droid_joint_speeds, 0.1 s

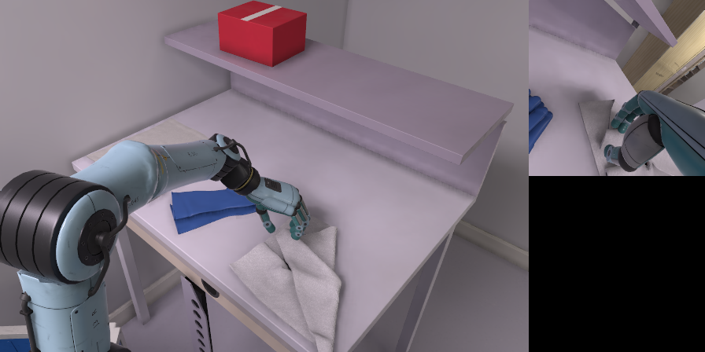R joints -68 -19 22 116 -49 54 95, 531 369 55, 8 0 -100, 100 2 8, 33, tips 18 30 148, 25 82 149, 5 80 149, -15 81 145, -33 83 130. Camera 456 -380 788, 3 79 -61, 100 -4 0

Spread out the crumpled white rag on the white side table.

[0.03, -0.07, 0.11, 0.13, -0.21, -0.29, 0.03, 0.73, 0.000, 0.000, 0.000, 0.000, 0.000, 0.000, 0.000, 0.000, 0.000, 0.000, 0.000, 0.000, 0.000, 0.000, 0.000]
